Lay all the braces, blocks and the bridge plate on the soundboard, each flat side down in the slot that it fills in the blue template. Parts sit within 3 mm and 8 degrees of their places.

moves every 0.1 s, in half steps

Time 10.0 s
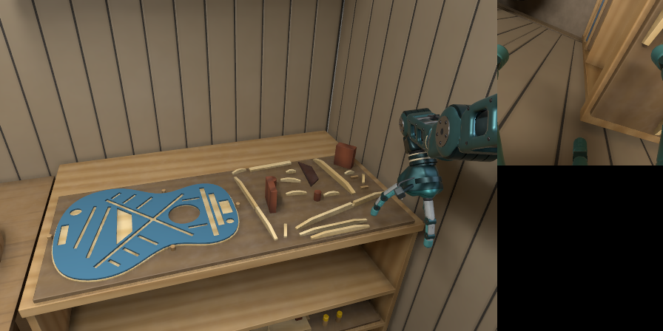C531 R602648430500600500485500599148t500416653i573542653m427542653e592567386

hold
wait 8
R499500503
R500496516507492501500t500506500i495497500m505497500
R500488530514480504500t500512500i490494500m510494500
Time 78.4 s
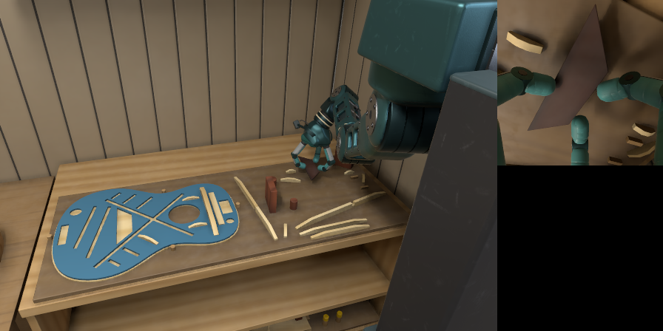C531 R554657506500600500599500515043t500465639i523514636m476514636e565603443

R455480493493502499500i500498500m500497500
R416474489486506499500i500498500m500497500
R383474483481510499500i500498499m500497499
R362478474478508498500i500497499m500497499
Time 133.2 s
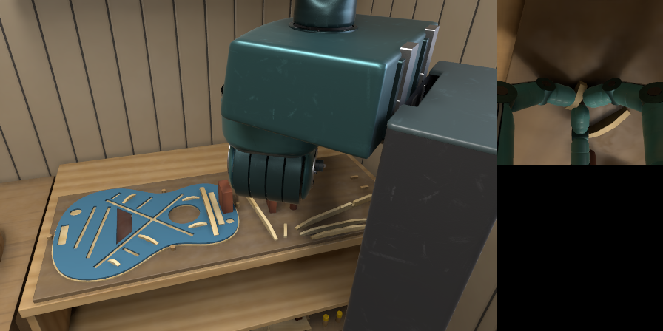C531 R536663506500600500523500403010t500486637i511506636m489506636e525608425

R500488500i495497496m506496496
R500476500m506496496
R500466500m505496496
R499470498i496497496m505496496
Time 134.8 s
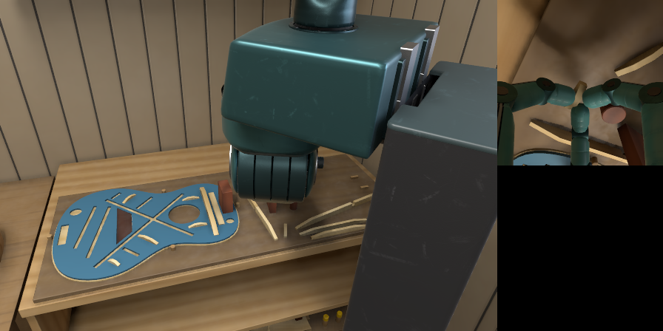C531 R513653500501600499536499407009t500485637i510506636m490506636e514615421

R362496462496476500500i497496497m503495497
R362496462496474500500i497496497m503495497
R363498464497474502500i498496497m503495497
R364498466498476501500t500508495i498496497m503495497
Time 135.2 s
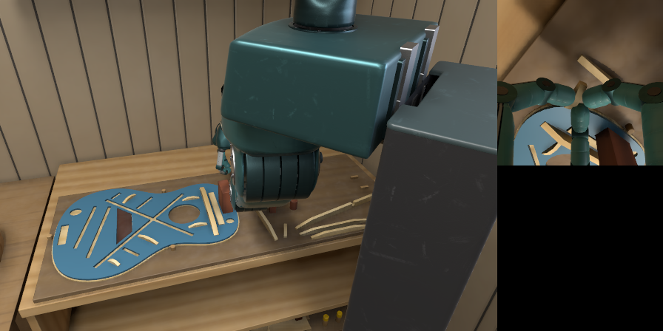C531 R483653492501600497554497416009t500485637i510506636m490506636e500619417

R366500465497476499500i498496497m503495497
R365502463497476499500i498496497m503495497
R364502466498476501500i498496498m503495497
R366504465498476501500i498496498m502494497
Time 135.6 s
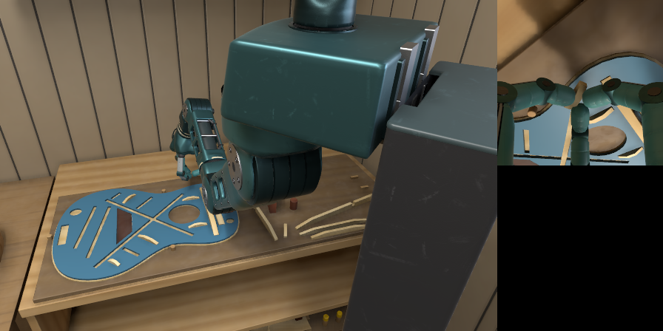C531 R453653484503600496568495427009t500485637i510506636m490506636e485617415

R365506463498476501500i498496498m502494497
R367504462498476501500i498495498m502495497
R369506465497476499500i499495497m502495497
R377508468497478499500i499495497m502495497
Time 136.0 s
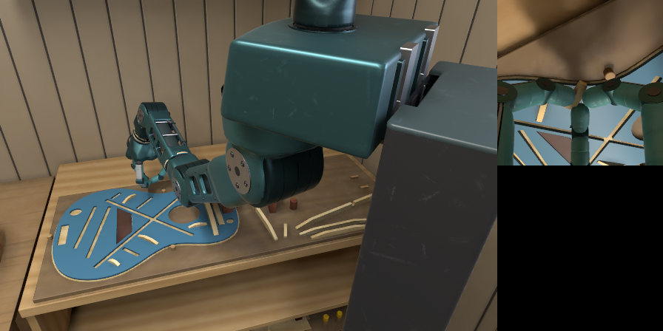C531 R424655476505600494580493441009t500485637i510506636m490506636e470609414

R393508472498482501500i499495497m502495497
R415512479501484502500i499495497m502495497
R448516488501490502500i499495498m502495497
R474518494501496502500t500508494i499495498m502495497
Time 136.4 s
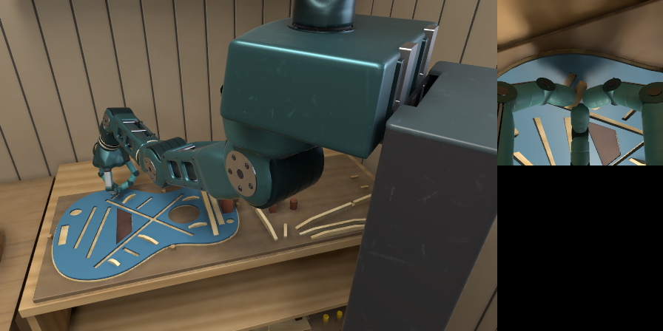C531 R406657471506600494586492450009t500485637i510506636m490506636e459597415

R490512499i499495498m502495497
Ri499495498m502495497
Ri499495498m502495497
Ri499495498m502495497
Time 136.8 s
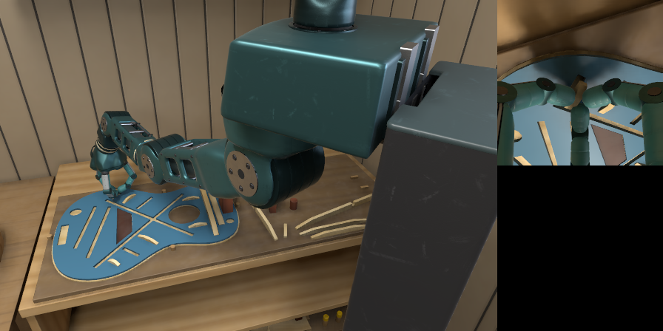C531 R404659471505600494587493451009t500485637i510506636m490506636e458597414

R500500500499500503500i499495498m502495497
R500500500498502508500i499495498m502495497
R503502501496502514500i499495498m502495497
R503506501497502511500i499495498m502495497
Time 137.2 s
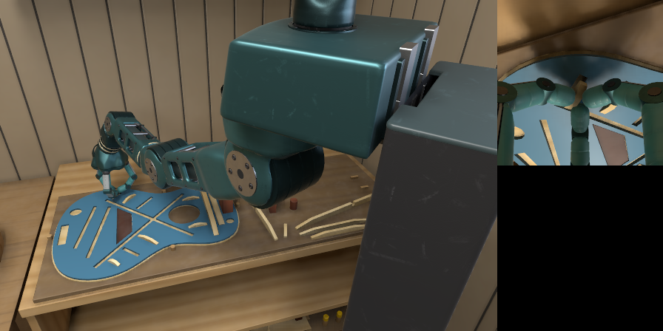C531 R403659471499600493587497450009t500485637i510506636m490506636e460600414

R501506502497502506500i499495498m502495497
R499508498i499495498m502495497
R499508498i499495498m502495497
R499508498i499495498m502495497
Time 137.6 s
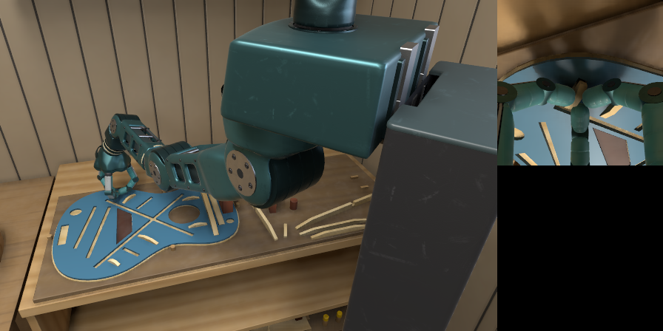C531 R404661471497600492586499449009t500485637i510506636m490506636e461601414

R500508500i499495498m502495497
Ri499495498m502495497
Ri499495499m502495497
Ri499495499m502495498
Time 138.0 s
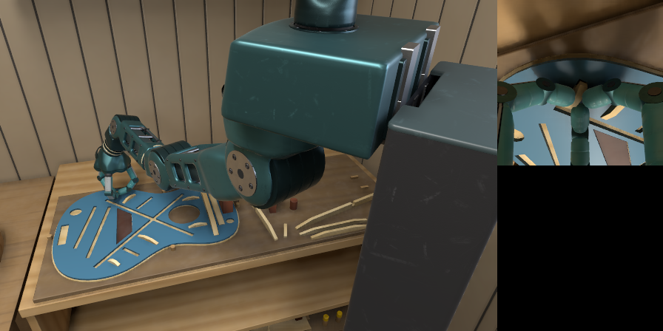C531 R403661471496600492586499449009t500485636i510506635m490506636e461600415

Ri500495499m502495498
Ri500495499m502495498
R500504500i500495499m502495497
R500502500499498498500i500495499m502495497
R500502500497498499500i500496499m502495497
